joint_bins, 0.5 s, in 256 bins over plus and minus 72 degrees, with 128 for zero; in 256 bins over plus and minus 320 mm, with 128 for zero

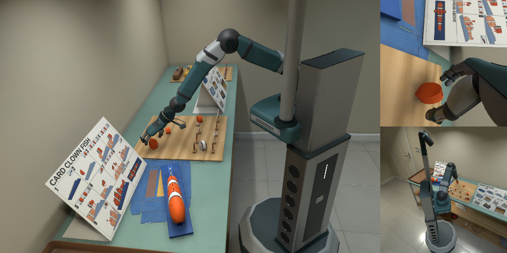R joints -61 52 92 -10 -44, 394 586 887, 51 5 -86, -9 100 0, 64, tips 15 7 125, 24 87 126, 6 85 125. Torso joints 673. Base. Camera -724 915 1637, 77 -37 -52, -48 -87 -9

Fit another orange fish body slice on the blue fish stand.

128 133 126 125 128 134 128 129 128 128 127 128 128 127 128 128 128 128 128
